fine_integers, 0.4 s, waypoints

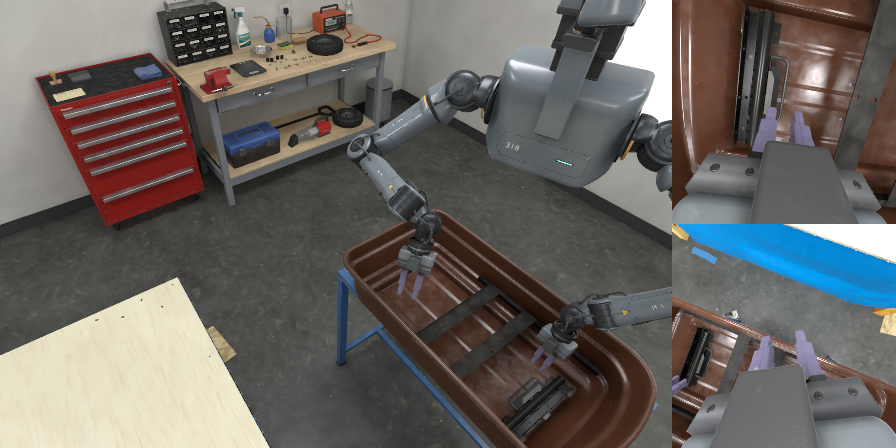R 427 -166 1085, 47 10 -88, 20 -98 0, 31. L 252 230 843, 28 -11 -95, -35 -94 0, 22. Base. Camera 1178 101 2049, -61 -42 -68, -57 82 0
42731,-16612,108549,-29777,-3009,-7668,3146,25228,23042,84283,30041,-5468,4560,2170,0,0,0

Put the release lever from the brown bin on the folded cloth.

42741,-16591,108560,-29767,-3011,-7676,3146,27346,21872,74609,30114,-5129,4460,2170,-6,-25,-2
